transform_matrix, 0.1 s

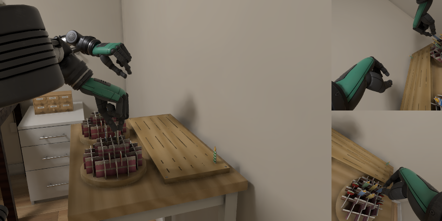R 478 -8 123, 11 0 -99, 99 -13 10, 0, tips 16 41 124, 17 54 126, 7 45 65, -10 42 58, -21 41 53. L 552 255 217, 57 -21 -80, -44 74 -51, 4, tips 15 -33 124, 16 -61 126, 6 -44 74, -10 -40 66, -21 -39 59. Base. Camera 399 -671 355, 29 92 -28, 95 -30 -1
right matrix: 0.131 0.986 0.106 0.478 0.991 -0.132 0.003 -0.008 0.017 0.104 -0.994 0.123; gripper: 0.000; thumb: 0.016 0.041 0.124; index: 0.017 0.054 0.126; middle: 0.007 0.045 0.065; ring: -0.010 0.042 0.058; little: -0.021 0.041 0.053
left matrix: -0.696 -0.442 0.566 0.552 -0.641 0.737 -0.214 0.255 -0.322 -0.512 -0.796 0.217; gripper: 0.004; thumb: 0.015 -0.033 0.124; index: 0.016 -0.061 0.126; middle: 0.006 -0.044 0.074; ring: -0.010 -0.040 0.066; little: -0.021 -0.039 0.059
base: 0.000 0.000 0.000

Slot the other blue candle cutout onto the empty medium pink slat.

right matrix: 0.131 0.986 0.106 0.478 0.991 -0.132 0.003 -0.008 0.017 0.105 -0.994 0.117; thumb: 0.017 0.045 0.123; index: 0.017 0.049 0.124; middle: 0.007 0.044 0.068; ring: -0.010 0.041 0.060; little: -0.021 0.040 0.055
left matrix: -0.696 -0.441 0.566 0.552 -0.641 0.737 -0.214 0.255 -0.322 -0.512 -0.796 0.217; gripper: 0.005; index: 0.016 -0.061 0.125
